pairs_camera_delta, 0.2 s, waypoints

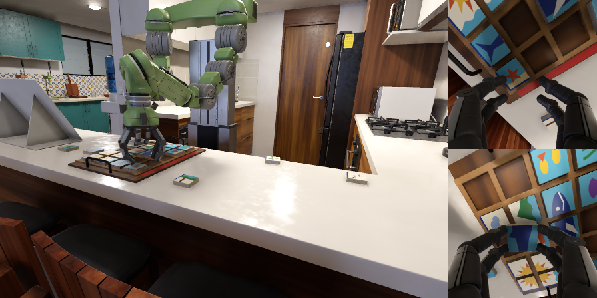R -329 -35 915, -3 96 27, 70 21 -68, 46, tips 19 -31 146, 18 31 146, -18 31 146, -18 -31 146. L -238 24 711, -3 97 25, 89 -9 45, 52, tips 18 34 147, 18 -34 146, -18 -34 146, -18 35 147. Base. Camera 1225, 2 -97 -26

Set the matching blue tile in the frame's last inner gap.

R: position x=+14 y=+14 z=-48 rotation rx=-0.6 ry=-7.9 rz=-1.3 grip=-15 thumb thumb_x=+0 thumb_y=+16 thumb_z=-4 index index_x=+0 index_y=-23 index_z=-7 middle middle_x=+0 middle_y=-23 middle_z=-6 ring ring_x=+0 ring_y=+23 ring_z=-6 | L: position x=+47 y=+9 z=-23 rotation rx=+0.7 ry=-12.0 rz=-3.3 grip=-1 thumb thumb_x=+0 thumb_y=+0 thumb_z=+0 index index_x=+0 index_y=+1 index_z=+0 middle middle_x=+0 middle_y=+1 middle_z=+0 ring ring_x=+0 ring_y=+0 ring_z=+0 | base forward=+0 left=+0 turn_left=+0.0
